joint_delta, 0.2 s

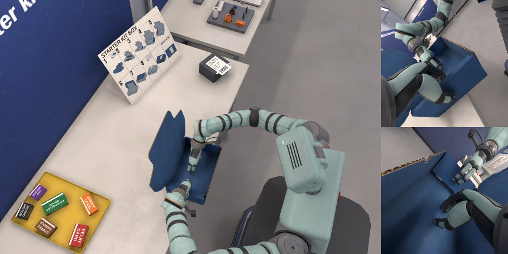R joints 63 35 -34 96 106 -94 -4, 525 -37 816, 1 4 -100, 6 100 4, 24, tips 13 21 104, 18 58 105, 3 58 106. L joints 121 64 -120 107 -33 30 104, 505 98 848, 1 -9 -100, -8 99 -9, 32, tips 13 -18 104, 18 -61 105, 4 -63 105. Torso joints 143. Base. Camera 321 509 2137, 19 -47 -86, -92 -38 0

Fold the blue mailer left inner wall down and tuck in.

R493497502497496505491501t501500501i500500500m500500500 L500499501499500501500483t501490498i500506499m500502499 B500500500
